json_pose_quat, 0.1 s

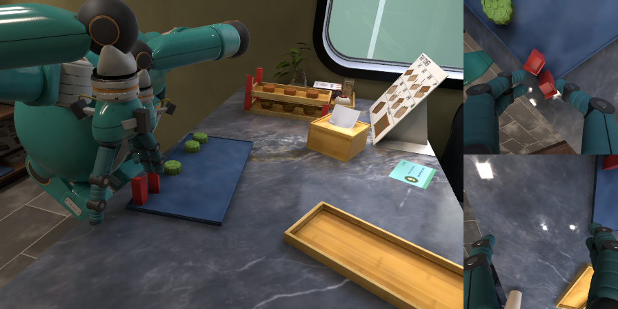R 382 -419 187, 0 0 -100, 0 100 0, 126, tips 0 -75 146, 12 74 147, -12 74 147. L 271 -211 105, 0 0 -100, 81 -59 0, 39, tips 0 28 146, 12 -28 147, -12 -28 146. Base. Camera 668 -775 472, -28 84 -46, 94 33 4
{"right": {"position": [0.382, -0.419, 0.187], "rotation": [0.000, 0.000, 1.000, 0.000], "gripper": 0.126, "thumb": [0.000, -0.075, 0.146], "index": [0.012, 0.074, 0.147], "middle": [-0.012, 0.074, 0.147]}, "left": {"position": [0.271, -0.211, 0.105], "rotation": [0.000, -0.891, -0.453, -0.002], "gripper": 0.039, "thumb": [0.000, 0.028, 0.146], "index": [0.012, -0.028, 0.147], "middle": [-0.012, -0.028, 0.146]}, "base": [0.000, 0.000, 0.000]}

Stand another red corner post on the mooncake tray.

{"left": {"position": [0.270, -0.218, 0.105], "rotation": [0.001, -0.855, -0.518, -0.002], "thumb": [0.000, 0.028, 0.145], "middle": [-0.012, -0.027, 0.147]}}
